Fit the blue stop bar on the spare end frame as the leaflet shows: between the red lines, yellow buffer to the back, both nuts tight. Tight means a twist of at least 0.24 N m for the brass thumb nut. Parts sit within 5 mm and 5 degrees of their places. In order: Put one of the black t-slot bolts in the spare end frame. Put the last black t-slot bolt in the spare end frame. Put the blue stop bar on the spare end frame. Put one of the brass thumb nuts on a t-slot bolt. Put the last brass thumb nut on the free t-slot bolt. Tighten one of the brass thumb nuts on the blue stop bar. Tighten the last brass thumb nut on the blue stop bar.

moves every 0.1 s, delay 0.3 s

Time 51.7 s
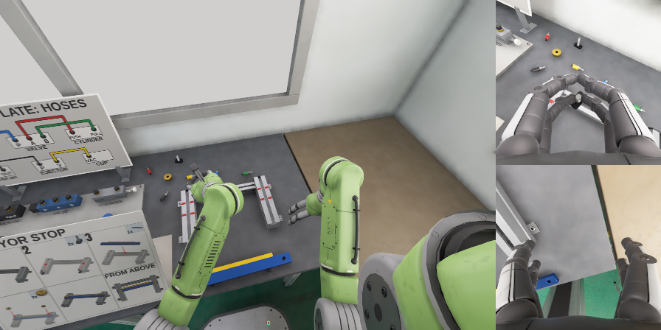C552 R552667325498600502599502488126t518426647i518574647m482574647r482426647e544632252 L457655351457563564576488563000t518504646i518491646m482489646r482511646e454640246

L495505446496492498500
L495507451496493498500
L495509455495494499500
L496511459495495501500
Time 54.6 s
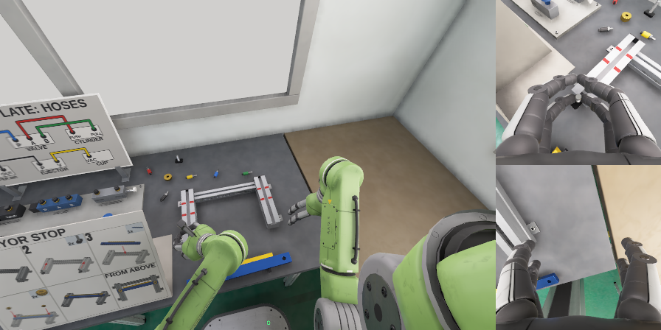C551 R552667325499600502599502488126t518426647i518574647m482574647r482426647e544632253 L450669311441571539555500583000t518504646i518491646m482489646r482511646e443639225

L493500529
L493499533
L493499534501500500500
L492499533
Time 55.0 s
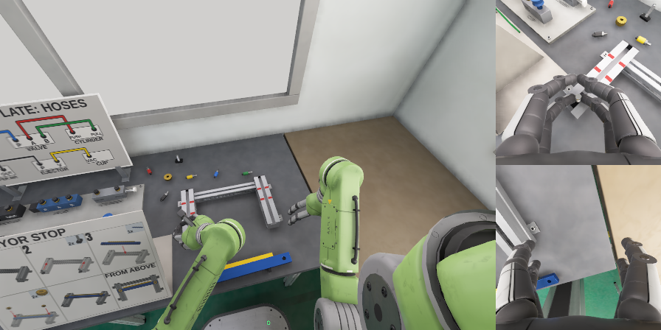C551 R552667325499600502599502488126t518426647i518574647m482574647r482426647e545632253 L448669319441571538555500583000t518504646i518491646m482489646r482511646e446640229

L492499531
L494498527
L496499520
L497499510
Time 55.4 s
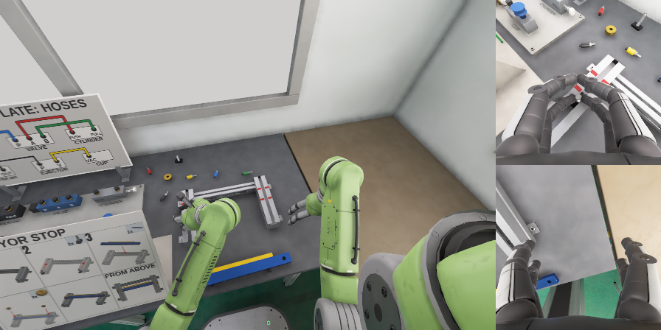C552 R552667325499600502599502488126t518426647i518574647m482574647r482426647e544632252 L445669335441571538555500584000t518504646i518491646m482489646r482511646e452640241

L499499503
hold
hold
hold
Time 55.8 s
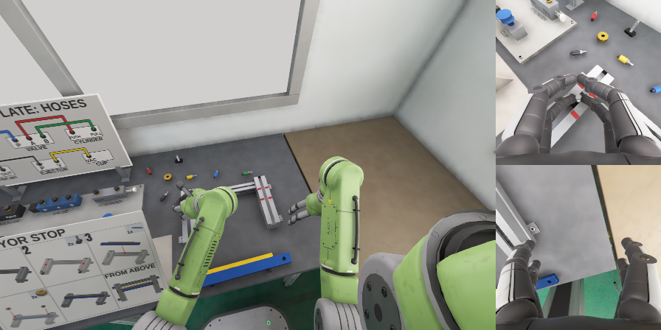C552 R552667325499600502599502488126t518426647i518574647m482574647r482426647e544632252 L443669340441571539555500584000t518504646i518491646m482489646r482511646e453640245

R498498501501499499500t500503500i500498500m500498500r500502500 Lt500499499i500503499m500504498
R496496504503497498500t500508500i500492500m500492500r500508500 Lt500507501i500495501m500497500r500503500
R494494506504496498500t500512500i500488500m500488500r500512500 Lt500523502i500480502m500483501r500516501
R493493506504495497500t500510500i500489500m500489500r500511500e500498499 L500497499t500532500i500471500m500475500r500525500e500501500
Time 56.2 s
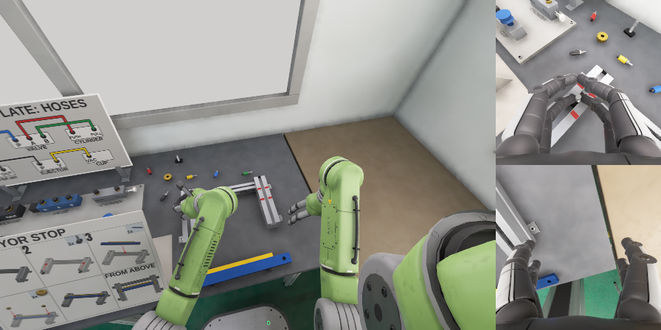C552 R552667325499600502599501488126t518427647i518573647m482573647r482427647e544632252 L443669340441571539555500583000t518504646i518491646m482489646r482511646e453640246

R492493507505495497500t500508500i500489500m500489500r500511500e500496499 L500491499t500526499i500475500m500477500r500523500e501502503
R491492509506494497500t500506500i500489500m500489500r500511500e500498500 L499484499
R488491513508493497500t500505500i500489500m500489500r500511500e500502502 L496479500499503498500
R486490516509493496500t500505500i500489500m500489500r500511500e500502502 L493476501498507496500i500498500
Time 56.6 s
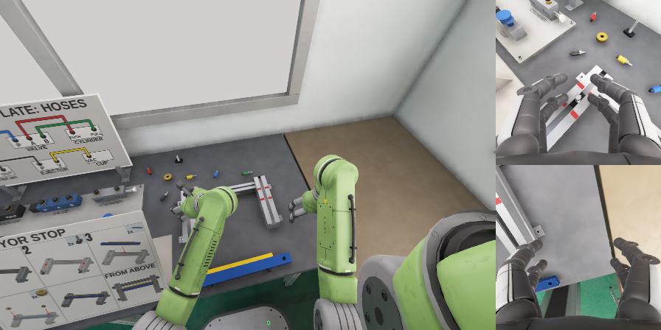C552 R550665328502600507600498494105t518439647i518561647m482561647r482439647e544632253 L444668341441571539555500583044t518530647i518471647m482472647r482528647e453640246

R485492517510493496500t500507500i500489500m500489500r500511500e500501501 L489473504497512494500
R484491518510493497500t500508500i500489500m500489500r500511500 L485471506496515493500t500499500i500501500
R483492519511493498500t500509500i500489500m500489500r500511500 L482470507497516494500
R482493521511494499500t500509500i500488500m500488500r500512500 L481470507498517496500
